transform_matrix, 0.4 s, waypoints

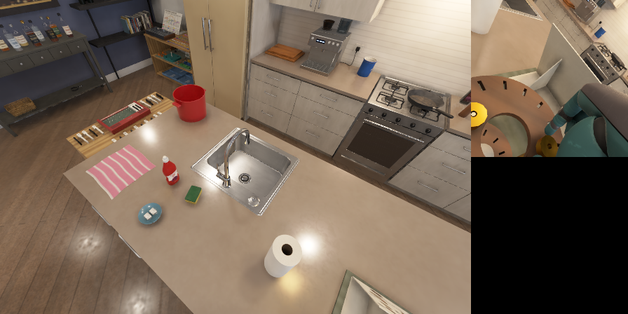R 602 235 1174, 2 -2 -100, 99 15 2, 12, tips 16 26 122, 15 70 123, 6 35 85, -9 31 77, -18 31 68. Base. Camera 673 801 1932, 61 22 -76, 36 -93 2
matrix: -0.147 0.989 0.023 0.602 0.989 0.148 -0.023 0.235 -0.026 0.019 -0.999 1.174; gripper: 0.012; thumb: 0.016 0.026 0.122; index: 0.015 0.070 0.123; middle: 0.006 0.035 0.085; ring: -0.009 0.031 0.077; little: -0.018 0.031 0.068
base: 0.000 0.000 0.000

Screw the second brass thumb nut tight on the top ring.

matrix: -0.148 0.989 0.001 0.603 0.989 0.148 -0.009 0.231 -0.009 0.000 -1.000 1.174; index: 0.015 0.069 0.123; middle: 0.006 0.036 0.087; little: -0.018 0.032 0.070
